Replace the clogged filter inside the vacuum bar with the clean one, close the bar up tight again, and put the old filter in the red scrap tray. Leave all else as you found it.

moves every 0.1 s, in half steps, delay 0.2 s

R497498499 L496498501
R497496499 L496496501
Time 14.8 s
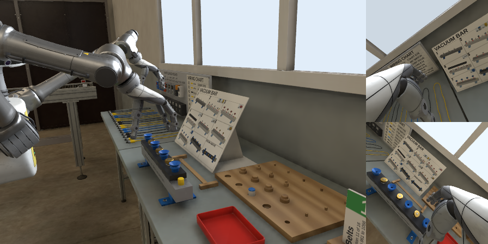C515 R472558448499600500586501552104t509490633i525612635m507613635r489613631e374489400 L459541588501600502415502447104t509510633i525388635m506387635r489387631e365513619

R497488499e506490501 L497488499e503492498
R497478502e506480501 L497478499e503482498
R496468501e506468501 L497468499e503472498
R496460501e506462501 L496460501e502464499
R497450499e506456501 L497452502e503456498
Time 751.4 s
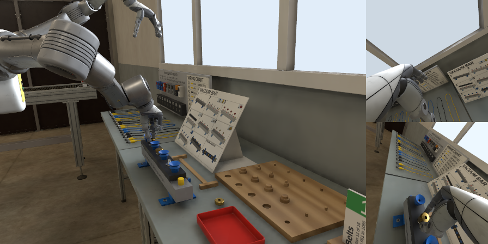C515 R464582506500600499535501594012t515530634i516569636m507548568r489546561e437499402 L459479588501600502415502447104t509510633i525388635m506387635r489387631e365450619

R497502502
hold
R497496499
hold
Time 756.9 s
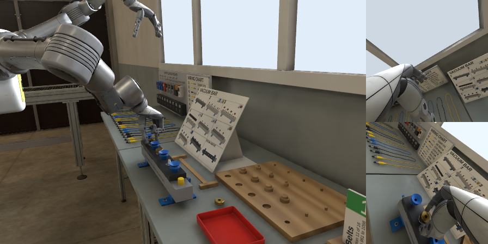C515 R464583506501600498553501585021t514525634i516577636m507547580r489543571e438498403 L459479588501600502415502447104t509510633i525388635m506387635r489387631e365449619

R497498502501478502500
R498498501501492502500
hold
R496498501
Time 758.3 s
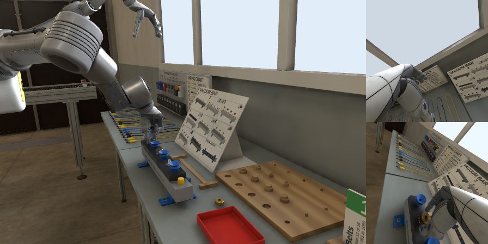C515 R463583507500600499535501594021t514525634i516577636m507547580r489543571e438494404 L459479588501600502415502447104t509510633i525388635m506387635r489387631e365449619

Rt500499500i500493500
Rt500499500i500493500
Ri500495500
R496500501500508500500t501506499i501494498m500500499
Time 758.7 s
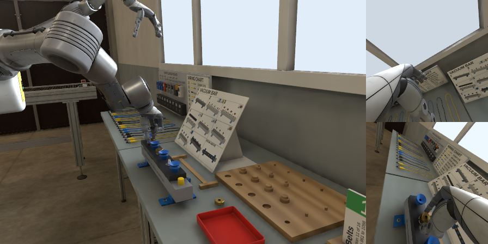C515 R463583507500600499535501594015t515527634i517570636m507547580r489543571e438494404 L459479588501600502415502447104t509510633i525388635m506387635r489387631e365449619

R497500499500522500500t501511498i501491497m500500497r500500497e501512502
R497498499500538500500t501514497i502488496m500500496
R496498501499556498500t501512497r500500497
R496498501499570498500t501512497i502487496m500500497r500500497
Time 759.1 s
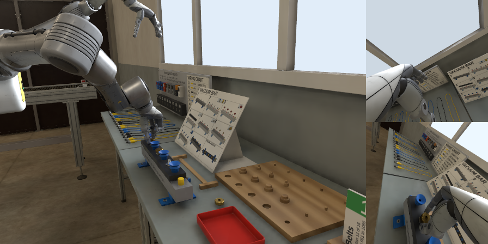C515 R464583507500600499544501590013t515529634i517568636m507547578r489543570e438497404 L459479588501600502415502447104t509510633i525388635m506387635r489387631e365449619

R496498501500582500500t501512497m500500497r500500497
R494498502500590500500t501511498m500500497r500500497
R494498502499596498500t501511497m500500497r500501497e532570561
R494500502499596498500t501511497m500500497r500501497
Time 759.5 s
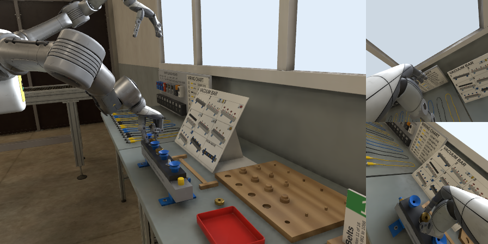C515 R464583507499600500583501556012t515530634i517568636m507547574r489543566e440508407 L459479588501600502415502447104t509510633i525388635m506387635r489387631e365449619

R495500503497594499500t501511498m500500497r500501497
R495498503497588499500t501510498m500500497e531562588
R492498503496578501500t501511498m500500497r500501498
R492500503496566501500t501510497m500501498e519536570
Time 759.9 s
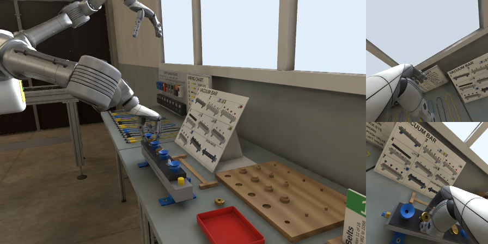C515 R464583507499600501600501493012t515530634i517568636m507547571r489544562e446521421 L459479588501600502415502447104t509510633i525388635m506387635r489387631e365450619

R495500503496550501500t500510497m500501498r500502499e518512558
R495498503497532499500t500509498e516496540
Rt500510498
R495498503498504501500t500509498
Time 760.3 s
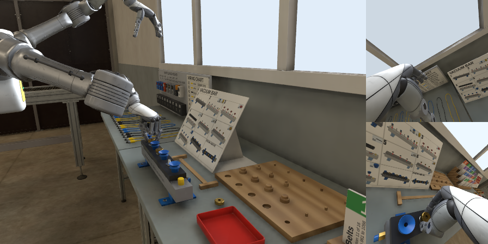C515 R464583507499600500588501452012t515531634i517569636m507548568r489546560e449524431 L459479588501600502415502447104t509510633i525388635m506387635r489387631e365449619

Rt500509498
Rt500510498
R497498502500500500500t500510498
Rt500510498
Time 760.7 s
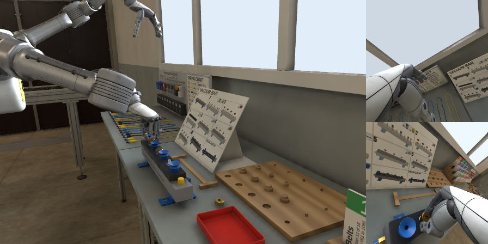C515 R464583507499600500586500449012t515531634i517569636m507548567r489547560e449524432 L459479588501600502415502447104t509510633i525388635m506387635r489387631e365449619

Rt500510497
Rt500510497
R497498502t500506499i501492498
Rt500501500i500499500
Rt500499500i500501500
hold
Rt500499500i500500499
Rt500499500i500501500
Rt499496500i500504500
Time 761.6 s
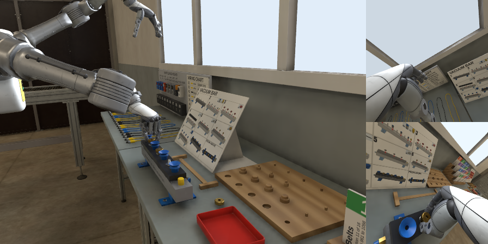C515 R464583507499600500586501449015t515529634i517571636m507548567r489547560e449524432 L459479588501600502415502447104t509510633i525388635m506387635r489387631e365449619

Rt499494500i500508500m500499505r500498504
Rt500496500i500505499m500498508r500497507
Rt500499500m500498508r500497507
Rm500500507r500499506
Rm500501505r500500504
